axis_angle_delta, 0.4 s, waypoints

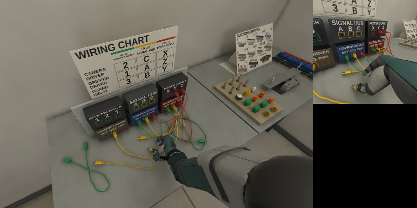R 171 480 53, -34 56 -75, 85 53 0, 16, tips 15 25 125, 15 69 125, 6 43 74. Base. Head 53 49. Camera -13 235 698, 40 52 -75, 79 -61 0

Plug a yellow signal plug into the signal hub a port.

position: -1.1 -0.1 -3.9; rotation: 0.01 0.19 0.98 1.2; gripper: 1.6; thumb: 0.0 0.0 0.0; index: -0.1 0.1 0.0; middle: 0.0 0.0 0.0
base: 0.0 0.0 0.0
